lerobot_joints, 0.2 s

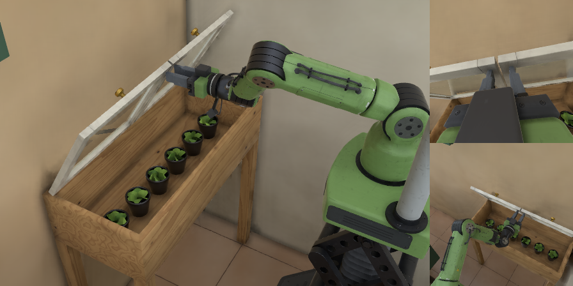R joints -24 69 -35 103 20 -69 52, 646 -23 1055, 100 0 -4, 0 -100 -1, 34. Torso joints 290. Camera -37 1013 1838, 36 -68 -64, -88 -48 2
{"j1.pos": -23.6, "j2.pos": 68.8, "j3.pos": -34.5, "j4.pos": 102.8, "j5.pos": 19.9, "j6.pos": -69.3, "j7.pos": 51.7, "grip.pos": 36, "t1.pos": 289.9}

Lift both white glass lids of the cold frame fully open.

{"j1.pos": -24.5, "j2.pos": 69.6, "j3.pos": -37.4, "j4.pos": 100.4, "j5.pos": 17.7, "j6.pos": -66.9, "j7.pos": 51.8, "grip.pos": 36, "t1.pos": 289.2}
